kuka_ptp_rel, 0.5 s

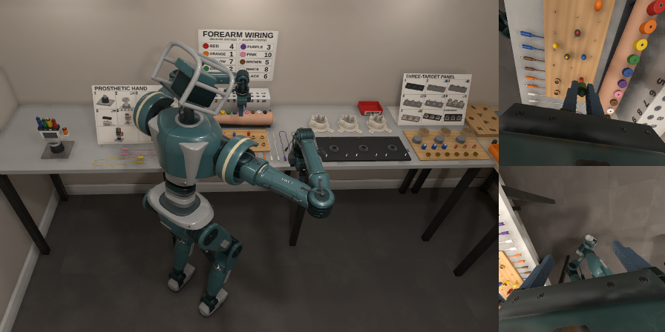R joints 92 91 -84 136 -85 95 -90, 290 -343 1022, 0 0 -100, -71 -70 0, 110. L joints 83 27 -83 79 -97 93 0, 536 129 971, 1 0 -100, 78 62 1, 16. Torso joints 424. Base. Camera -728 -755 2120, 60 38 -71, 59 -81 6

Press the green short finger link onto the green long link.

L: PTP_REL {A1 1.15, A2 17.61, A3 3.17, A4 22.78, A5 4.33, A6 4.12, A7 5.22}
L: GRIP(0.0)
